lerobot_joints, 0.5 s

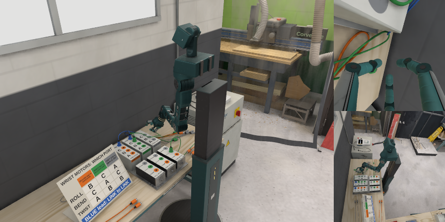R joints 28 3 93 19 -89 -16, 508 -120 121, 81 4 -58, 57 -32 76, 38, tips 0 -28 152, 24 14 152, -24 14 152. Torso joints 839. Base. Camera -755 1187 1252, 56 -68 -48, -78 -63 -2
{"j1.pos": 28.4, "j2.pos": 3.4, "j3.pos": 92.9, "j4.pos": 19.2, "j5.pos": -89.4, "j6.pos": -16.5, "grip.pos": 26, "thumb_x.pos": 0.0, "thumb_y.pos": -28.0, "thumb_z.pos": 152.1, "index_x.pos": 23.6, "index_y.pos": 13.6, "index_z.pos": 152.1, "middle_x.pos": -23.5, "middle_y.pos": 13.6, "middle_z.pos": 152.0, "t1.pos": 839.4, "forward.pos": 0.0, "left.pos": 0.0, "turn_left.pos": 0.0}

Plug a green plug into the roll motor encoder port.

{"j1.pos": 33.0, "j2.pos": 5.8, "j3.pos": 82.1, "j4.pos": 29.1, "j5.pos": -81.8, "j6.pos": -9.1, "grip.pos": 26, "thumb_x.pos": 0.0, "thumb_y.pos": -28.1, "thumb_z.pos": 152.1, "index_x.pos": 23.9, "index_y.pos": 13.3, "index_z.pos": 152.1, "middle_x.pos": -23.2, "middle_y.pos": 13.8, "middle_z.pos": 152.0, "t1.pos": 839.4, "forward.pos": 0.1, "left.pos": 0.0, "turn_left.pos": 0.0}
